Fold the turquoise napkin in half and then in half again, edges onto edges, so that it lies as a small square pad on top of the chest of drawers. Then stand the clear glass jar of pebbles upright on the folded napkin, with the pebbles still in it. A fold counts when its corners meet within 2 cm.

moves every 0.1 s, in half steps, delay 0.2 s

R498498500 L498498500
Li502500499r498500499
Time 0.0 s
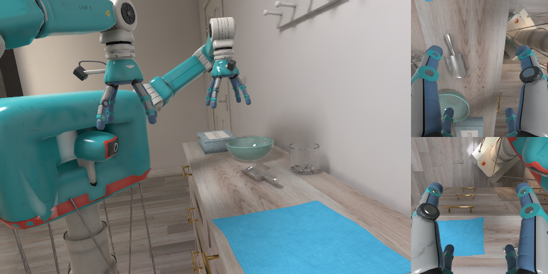C512 R457518398500600500558500581126t500427623i572500623m500572623r428500623e423477337 L515518462501600500442500419126t500573623i573500623m500427623r427500623e503478532

Li508500496r492500496
Li514500492r486500492
Li519500488r481500488
Li514500491r486500491
Li510500493r490500493
Li505500496r495500496
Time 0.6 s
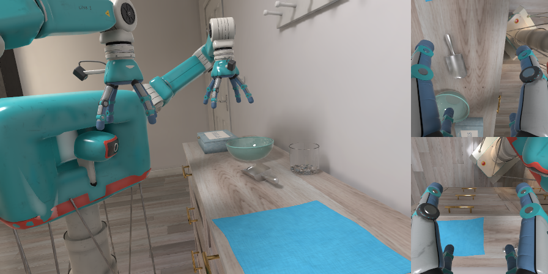C512 R457518398500600500558500581126t500427623i572500623m500572623r428500623e423478337 L515518462500600500442500419126t500573623i585500616m500427623r415500616e503478532

hold
Lt500499500m500501500
L503500490500506500500t500491500i501500499m500509500r499500499
L510506469500516500500t500492502m500508503
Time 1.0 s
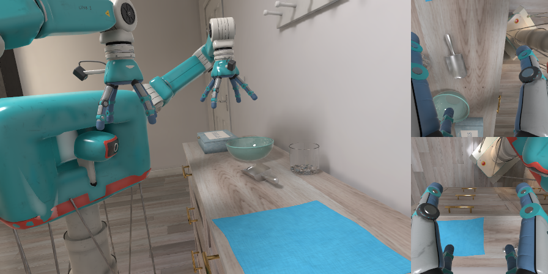C512 R457518398500600500558500581126t500427623i572500623m500572623r428500623e423478337 L515518462500600500442500419126t500573623i595500609m500427623r405500609e503478532

L519518445500522500500t500483503i497500503m500526504r503500503
R500498500 L527530424500524500500t500498499i501500500m500503499r499500500
L531542414500524500500m500497497
L527552418500524498500t500504498m500493497
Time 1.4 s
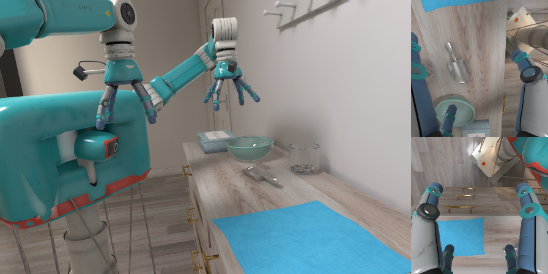C512 R457518398500600500558500581126t500427623i572500623m500572623r428500623e423478337 L518520455500600500434500425110t500562625i596500609m500439626r404500609e506477526

L525560424498524498500t500493501i500500499m500510500r500500499e529506426
L524566428498524500500t500477501i498500502m500534499r502500502
L522570432500524500500t500501499i502500498m500497499r497500498
L522576436500524498500r497500497
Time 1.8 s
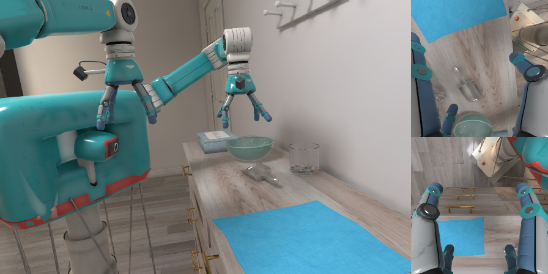C512 R457518398500600500558500581126t500427623i572500623m500572623r428500623e423477337 L524532437500600500421500438106t500561624i595500610m500441624r405500610e514477509

L520578441498524498500
L519580445498524500500
L517574451500522500500i503500497r498500498
L513566459500522498500r498500498e509532451
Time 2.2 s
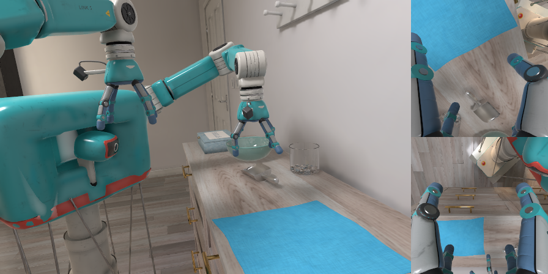C512 R457518398500600500558500581126t500427623i572500623m500572623r428500623e423477337 L529549423500600500411500454106t500560623i594500611m500441624r406500611e520484494

L510554467500524498500
L506540476498524500500i502500498r498500498
L503524484498518500500r498500498
L502508494
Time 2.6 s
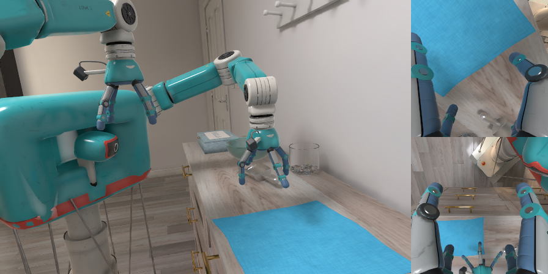C512 R457518398500600500558500581126t500427623i572500623m500572623r428500623e423478337 L533564413500600501404500470109t500562623i594500611m500438623r407500612e522492483

Lr498500498
L498496502i502500498r496500496
hold
L502508502
